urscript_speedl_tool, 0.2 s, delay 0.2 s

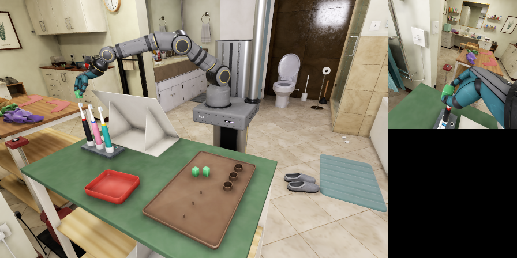R -515 218 863, -27 83 -49, -87 1 49, 9, tips 13 23 104, 13 53 106, 5 38 53. Base. Camera 507, -2 43 90, 100 4 0

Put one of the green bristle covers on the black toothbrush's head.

speedl(in_tool([-0.015, 0.017, 0.016, -0.01, 0.03, 0.02]), a=5)
rq_move(255)
set_thumb([0.000, 0.000, 0.000])
set_index([0.000, 0.000, 0.000])
set_middle([0.000, 0.000, 0.000])
set_base([0.000, 0.000, 0.00])
